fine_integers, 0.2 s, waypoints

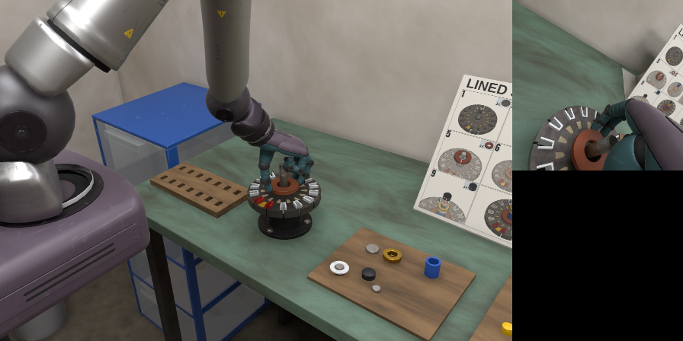R 513 -13 104, 0 0 -100, 94 -35 0, 52, tips 15 11 124, 24 78 125, 6 78 125, -10 42 56, -22 41 51. Base. Camera -128 -538 592, 64 60 -48, 66 -75 -6
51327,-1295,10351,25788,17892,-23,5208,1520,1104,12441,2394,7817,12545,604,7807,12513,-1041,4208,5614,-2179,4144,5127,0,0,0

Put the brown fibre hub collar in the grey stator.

51329,-1266,9749,25787,17892,-1,3719,1610,2488,12326,2356,7189,12515,601,7149,12385,-1062,4234,5578,-2106,4056,5205,4,4,0
